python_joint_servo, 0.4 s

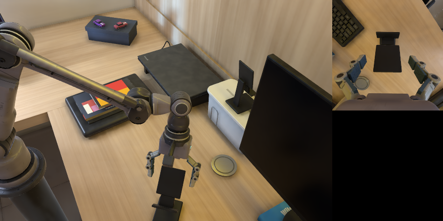R joints 26 28 125 -17 95 107, 385 -260 147, -21 -22 -95, -73 69 0, 106. Camera 174 -624 839, 33 62 -71, 89 -47 1
arm.servo_j([0.447, 0.484, 2.175, -0.293, 1.665, 1.864])
arm.gripper.move(0.106)

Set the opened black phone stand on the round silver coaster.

arm.servo_j([0.456, 0.517, 2.239, -0.293, 1.663, 1.858])
